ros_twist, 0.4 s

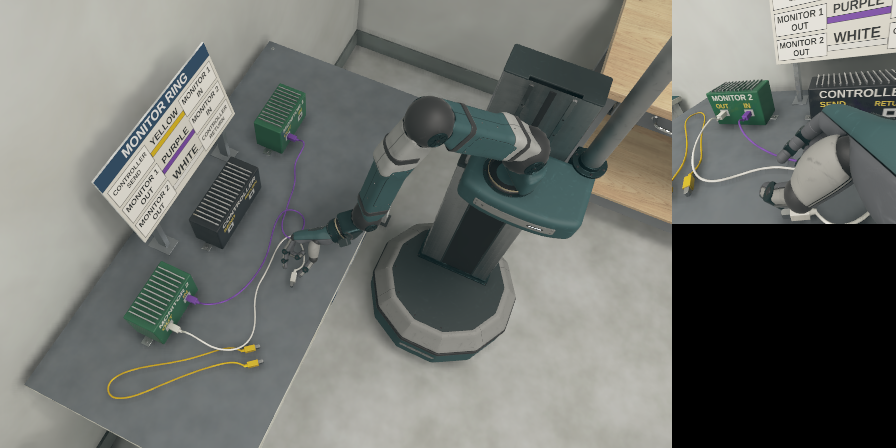R 469 -406 110, 77 -5 -64, -7 -100 0, 16, tips 16 25 124, 15 68 126, 7 44 74. Base. Camera 951 -109 1454, -43 -17 -89, -43 90 3

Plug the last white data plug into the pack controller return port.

twist: {linear: {x: 0.000, y: 0.000, z: 0.000}, angular: {x: 0.00, y: 0.00, z: 0.00}}
gripper: {position: 0.016}
thumb: {thumb_x: 0.000, thumb_y: 0.000, thumb_z: 0.000}
index: {index_x: 0.000, index_y: 0.000, index_z: 0.000}
middle: {middle_x: 0.000, middle_y: 0.000, middle_z: 0.000}
cmd_vel: {linear: {x: -0.160, y: 0.000}, angular: {z: -0.010}}
